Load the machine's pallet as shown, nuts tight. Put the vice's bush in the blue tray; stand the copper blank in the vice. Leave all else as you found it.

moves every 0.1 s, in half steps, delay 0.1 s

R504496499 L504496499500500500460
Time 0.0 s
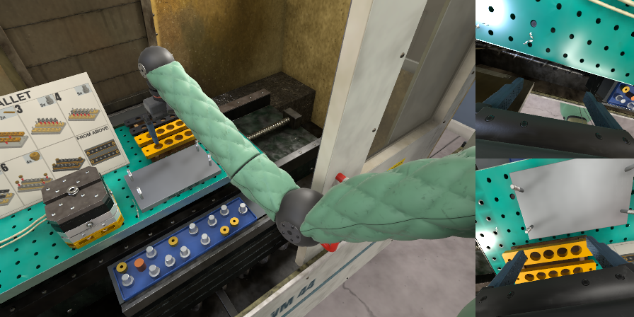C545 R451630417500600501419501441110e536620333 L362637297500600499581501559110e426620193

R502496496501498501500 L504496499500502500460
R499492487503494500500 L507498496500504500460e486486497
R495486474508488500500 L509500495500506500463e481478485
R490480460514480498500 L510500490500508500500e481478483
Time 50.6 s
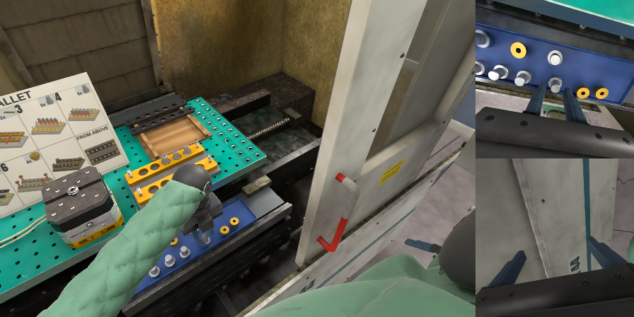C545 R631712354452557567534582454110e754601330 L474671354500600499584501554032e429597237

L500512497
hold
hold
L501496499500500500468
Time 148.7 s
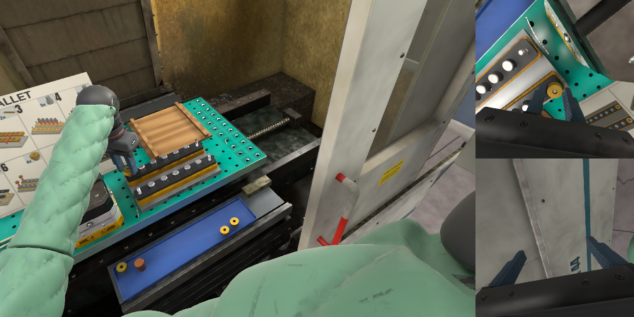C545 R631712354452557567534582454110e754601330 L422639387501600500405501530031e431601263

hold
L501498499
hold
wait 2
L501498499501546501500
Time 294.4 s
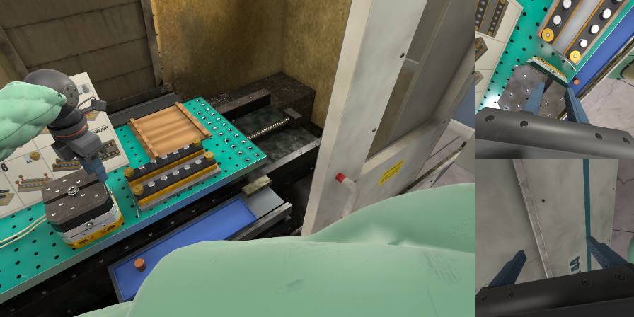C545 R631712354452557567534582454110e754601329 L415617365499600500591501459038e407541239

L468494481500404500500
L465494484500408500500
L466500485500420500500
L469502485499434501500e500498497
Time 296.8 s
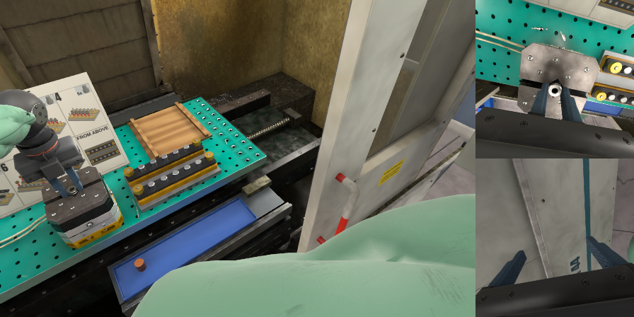C545 R631712354452557567534582454110e754601330 L401623358500600499584501554023e408542234

L501496499
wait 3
L503484500
L503468500
L506444500
L511432497
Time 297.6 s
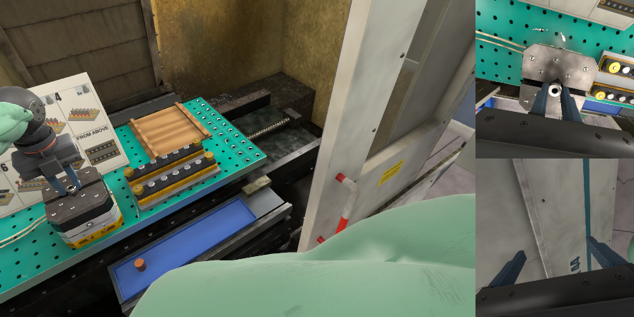C545 R631712354452557567534582454110e754601330 L401620359500600499584501555023e408540233

L528434492
L548450487
L573476478
L590498470
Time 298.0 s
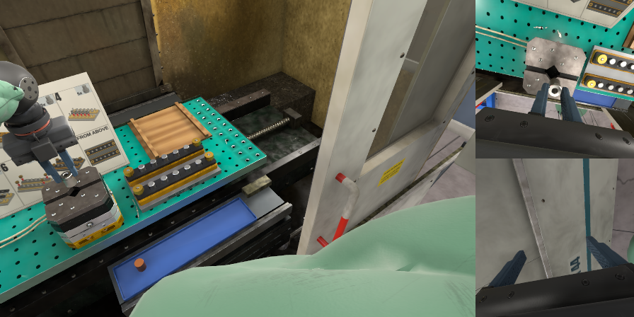C545 R631712354452557567534582454110e754601330 L408608357499600499584501554023e408538230

L600526466
L598548467
L587570472e501514501
L578584475
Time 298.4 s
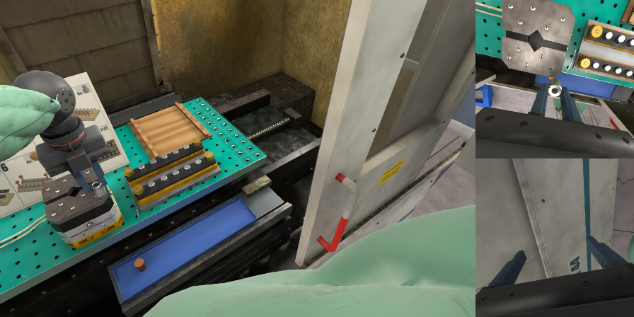C545 R631712354452557567534582454110e754601330 L427616350499600499584501554023e409539227

L564592480
L554600484
L546604487
L537604490
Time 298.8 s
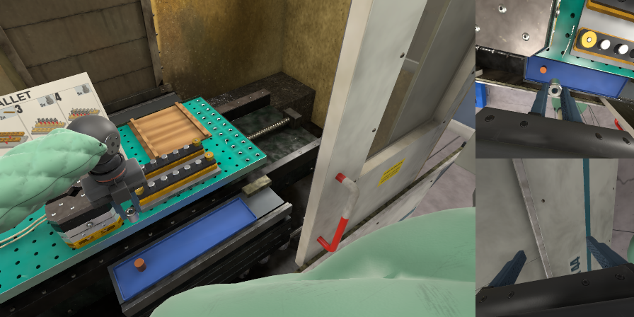C545 R631712354452557567534582454110e754601330 L438633347500600499584501555023e409544229

L529606489
L519602491
L512594492e505536526
L507584496
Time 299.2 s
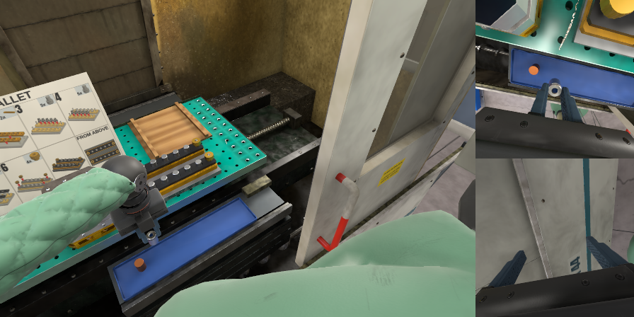C545 R631712354452557567534582454110e754601330 L444658345500600499584501554023e411555234

L503564497
L503546497
L503528497
L504520499
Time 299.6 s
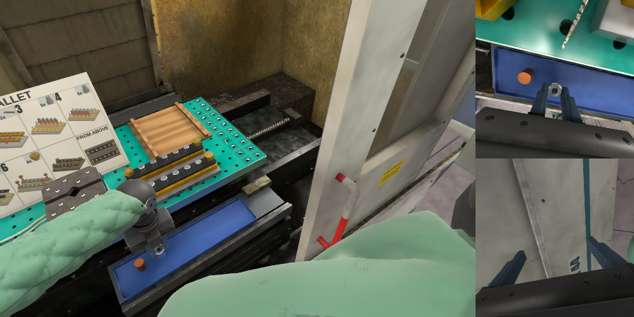C545 R631712354452557567534582454110e754601330 L444672344500600499584501555023e412560236

L504508502
hold
hold
hold
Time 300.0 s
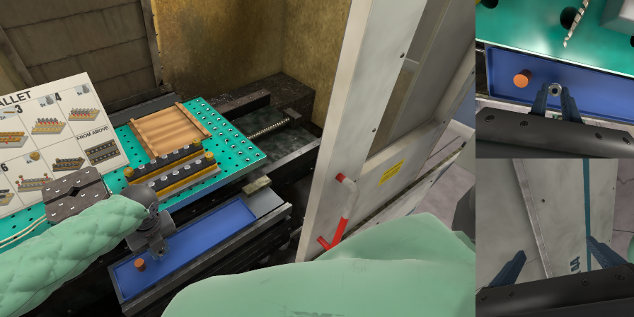C545 R631712354452557567534582454110e754601330 L445674344500600499584501554023e412561237

L503498500500500500515
L501498499500500500509
hold
hold
L501492501
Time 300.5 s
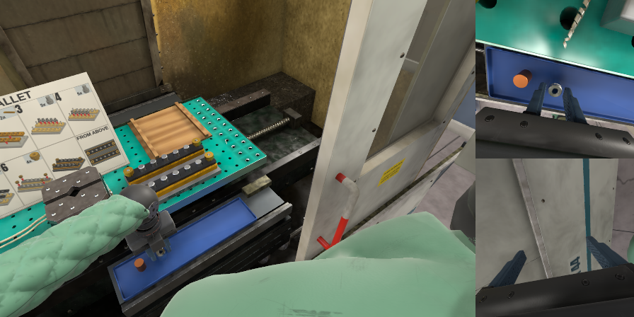C545 R631712354452557567534582454110e754601330 L445674344500600499584501554032e412561237

L501482501
L497470497
L489458491
L476460481
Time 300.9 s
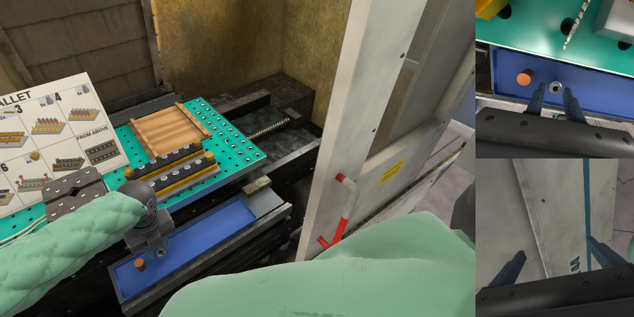C545 R631712354452557567534582454110e754601330 L444669344500600499584501554032e411558235

L462472472
L455488471500500500504
L457504475
L468510484
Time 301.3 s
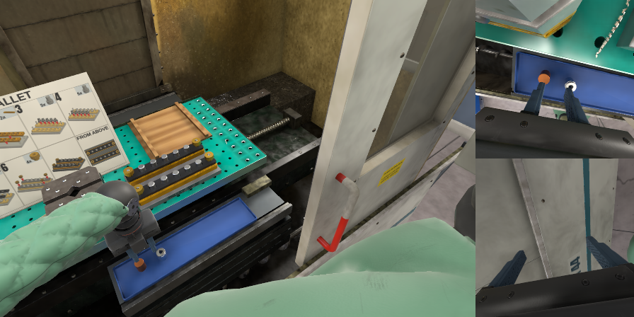C545 R631712354452557567534582454110e754601330 L435666339500600499584501554036e411554229

L482508490
L492504494
L497500497
hold
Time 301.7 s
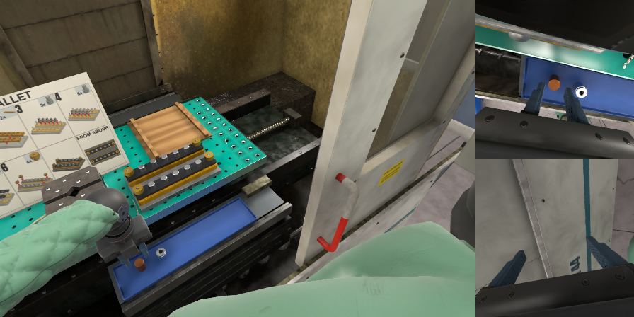C545 R631712354452557567534582454110e754601330 L432668337500600499584501554036e411554227

hold
hold
L503504500
L503510500
L501518499e500506514
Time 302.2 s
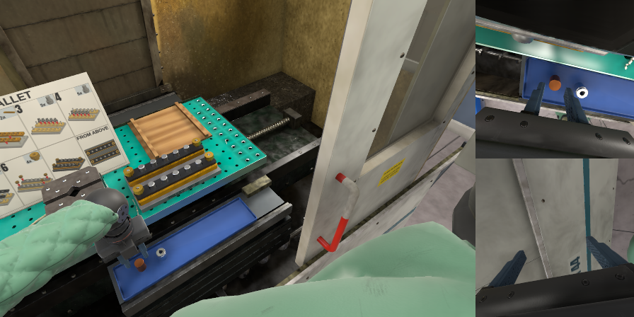C545 R631712354452557567534582454110e754601330 L432668337500600499584501554036e411554228

L501520499
L501516499
L503510497
hold
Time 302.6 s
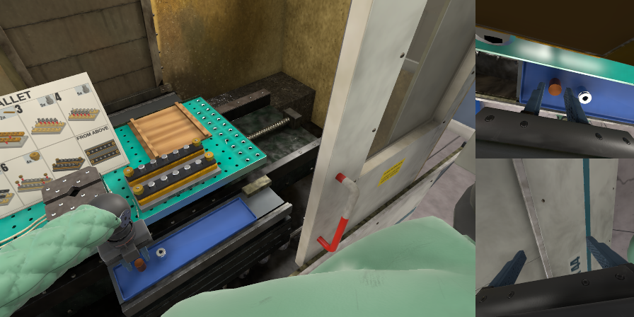C545 R631712354452557567534582454110e754601330 L432673337500600499584501554036e411555229

hold
L503498500500500500464
L503498500
hold
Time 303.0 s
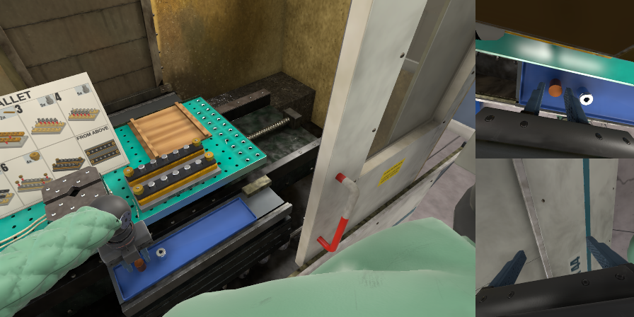C545 R631712354452557567534582454110e754601330 L432674337500600499584501554028e411555229

hold
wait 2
L503484500
L503470500
L501442501
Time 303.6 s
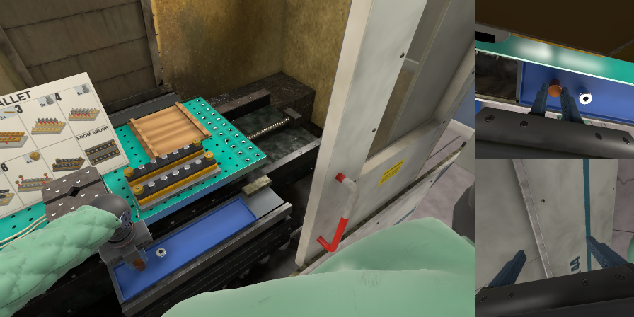C545 R631712354452557567534582454110e754601330 L432672337500600499584501554023e411555229

L500420500
L497400500
L496392501
L489390505
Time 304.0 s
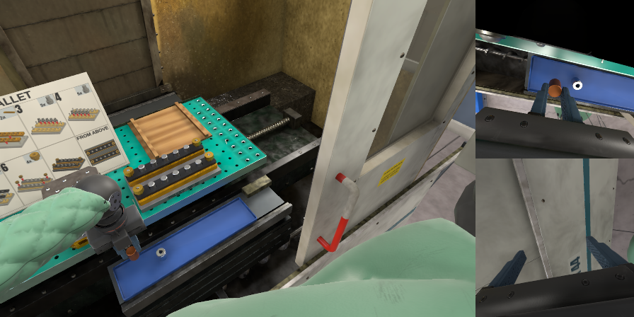C545 R631712354452557567534582454110e754601330 L431652337500600499584501554023e411547223

L486392511
L480390516e494462494
L475390521
L468392525
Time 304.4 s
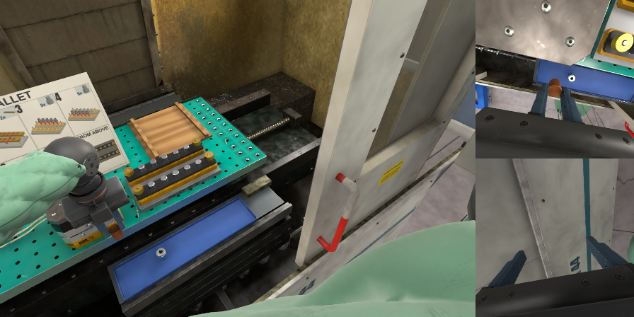C545 R631712354452557567534582454110e754601330 L426630341500600499584501554023e410539221

L462400530
L450416540
L438436548
L429462553
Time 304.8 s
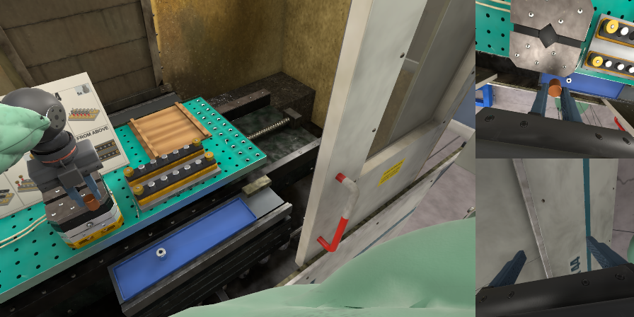C545 R631712354452557567534582454110e754601330 L418615347500600499584500554023e409537222

L429486551
L442508541
L460520527
L478520515
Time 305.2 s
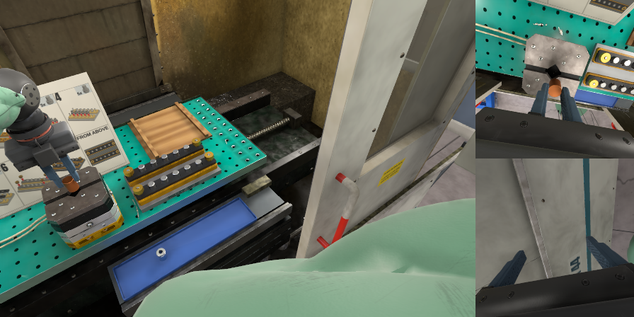C545 R630712354452557567534582454110e754601330 L403614358500600499584500555023e408540232

L490514507
hold
hold
L503496500
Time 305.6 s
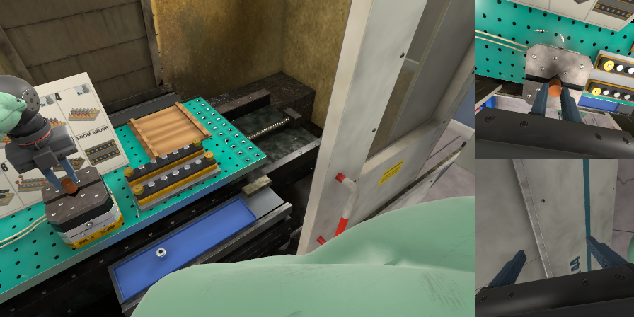C545 R631712354452557567534582454110e754601330 L401617359500600499584501554023e408541233

hold
hold
L504498499
L504500499
L504506499
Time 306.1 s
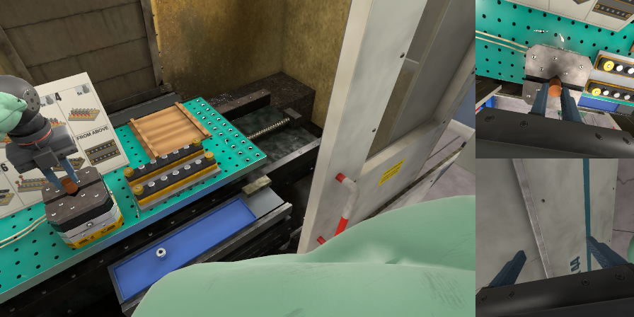C545 R631712354452557567534582454110e754601330 L401617359500600499584501554023e408541234

L504510499e498498510
L504518499
L501520499
L503522497
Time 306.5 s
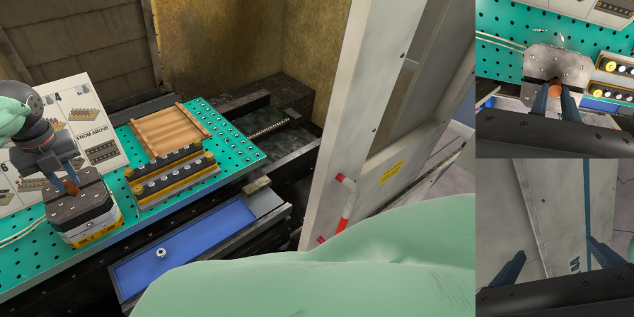C545 R631712354452557567534582454110e754601330 L401620359500600499584501554023e407541234

L501514499
hold
hold
L503500497500500500515
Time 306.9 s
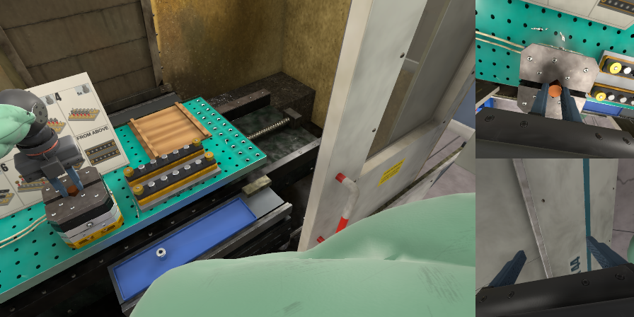C545 R631712354452557567534582454110e754601330 L401623359500600499584501554023e408542235

L503500497500500500509
hold
hold
hold
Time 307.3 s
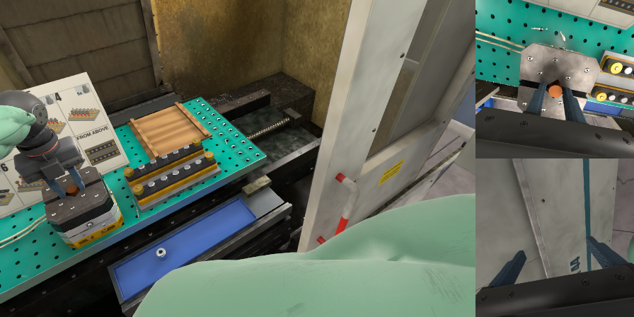C545 R631712354452557567534582454110e754601330 L401624359500600499584501554032e408542234

hold
L503494500
L506482500
L509466497
L524448491
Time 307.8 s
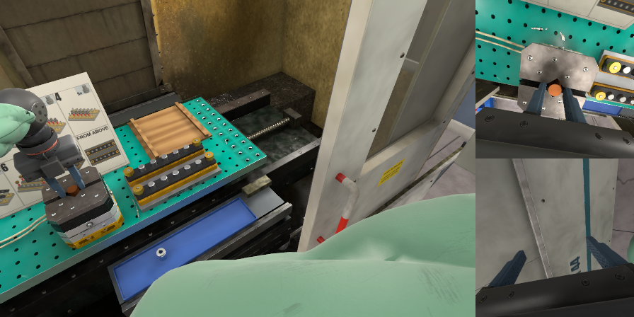C545 R631712354452557567534582454110e754601330 L402621359500600499584501554032e408541234

L544440483
L570446472
L590456464500500500528
L604470459
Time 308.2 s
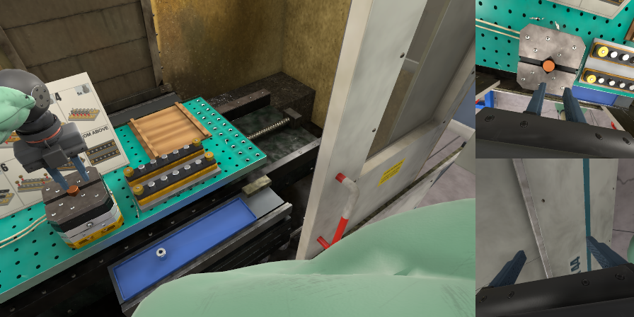C545 R631712354452557567534582454110e754601330 L414611353499600499584501554032e408537228

L610480459
L610488459
L604492461
L587500467
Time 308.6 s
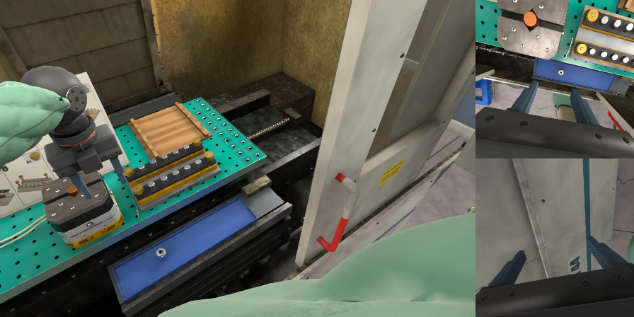C545 R631712354452557567534582454110e754601330 L433608346499600499584501554060e409536223

L569506473e500496500
L546510481e500498506
L529508489
L516506496
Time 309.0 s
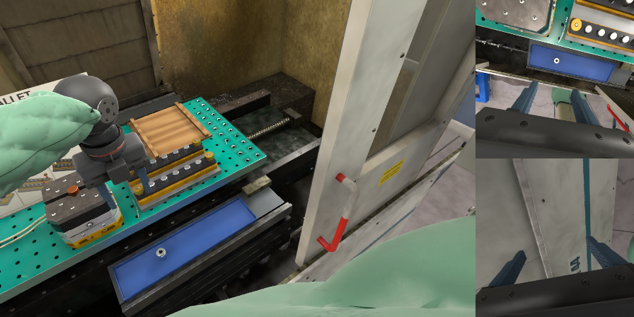C545 R631712354452557567534582454110e754601330 L446610341500600499584501555060e409536222

hold
hold
hold
hold
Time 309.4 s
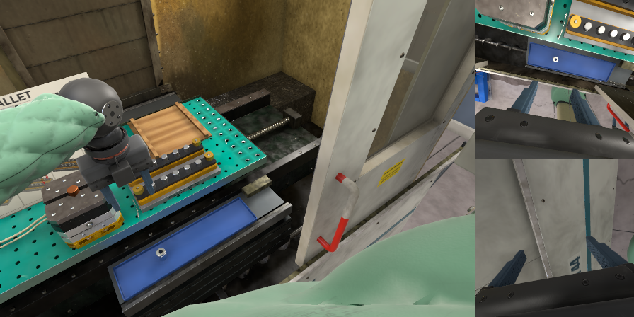C545 R631712354452557567534582454110e754601330 L446610341500600499584501554060e409536222

hold
hold
hold
hold
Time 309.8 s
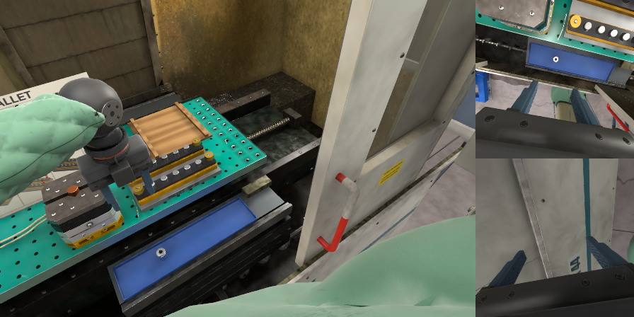C545 R631712354452557567534582454110e754601330 L446610341500600499584501554060e409536222

hold
hold
hold
hold
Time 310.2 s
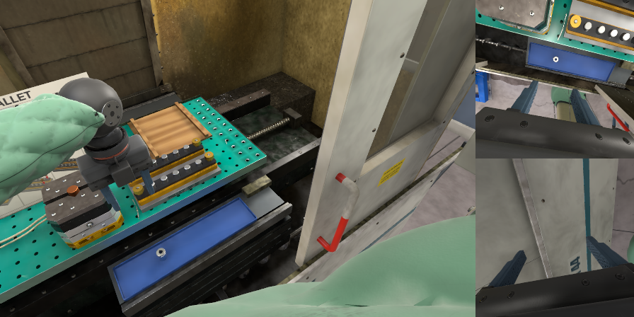C545 R631712354452557567534582454110e754601330 L446610341500600499584501554060e409536222

done
